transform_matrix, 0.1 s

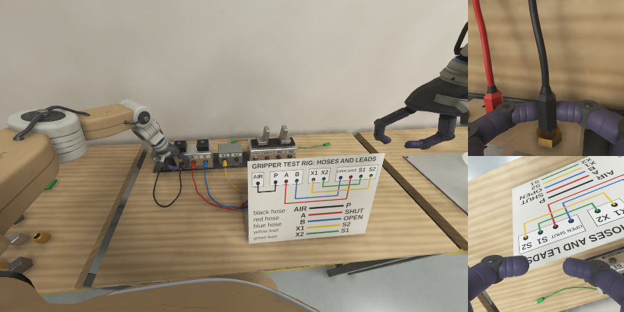R 423 -322 1202, 0 0 -100, 18 98 0, 29, tips 0 -23 130, 0 23 131. L 497 311 898, 5 -31 -95, -21 93 -31, 9, tips 0 14 129, 0 -11 129. Base. Camera 97 13 1455, 67 11 -73, 15 -99 0
right matrix: -0.984 0.179 -0.004 0.423 0.179 0.984 -0.001 -0.322 0.004 -0.002 -1.000 1.202; gripper: 0.029; thumb: 0.000 -0.023 0.130; index: 0.000 0.023 0.131
left matrix: -0.975 -0.215 0.055 0.497 -0.221 0.926 -0.307 0.311 0.015 -0.311 -0.950 0.898; gripper: 0.009; thumb: 0.000 0.014 0.129; index: 0.000 -0.011 0.129
base: 0.000 0.000 0.000

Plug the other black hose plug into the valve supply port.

right gripper: 0.030
left matrix: -0.975 -0.214 0.054 0.497 -0.220 0.926 -0.306 0.311 0.015 -0.310 -0.950 0.898; gripper: 0.010; thumb: 0.000 0.016 0.129; index: 0.000 -0.012 0.129
